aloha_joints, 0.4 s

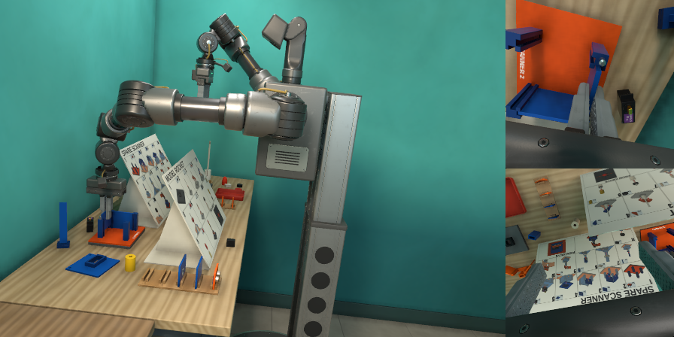R joints 136 27 -88 128 -81 46 -164, 353 -157 443, 0 0 -100, 0 100 0, 110. L joints 91 7 -117 70 -65 10 66, 594 112 76, 0 0 -100, 100 1 0, 4. Torso joints 752. Base. Camera 120 1257 546, 2 -97 -23, -99 -4 10
[1.597, 0.117, -2.048, 1.223, -1.127, 0.181, 1.148, 0.04, 2.368, 0.476, -1.528, 2.233, -1.410, 0.804, -2.870, 1.00, 0.752, 0.000, 0.000, 0.000]

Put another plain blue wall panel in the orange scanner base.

[1.577, 0.109, -2.057, 1.196, -1.115, 0.178, 1.135, 0.00, 2.367, 0.476, -1.529, 2.232, -1.411, 0.803, -2.872, 1.00, 0.752, 0.000, 0.000, 0.000]
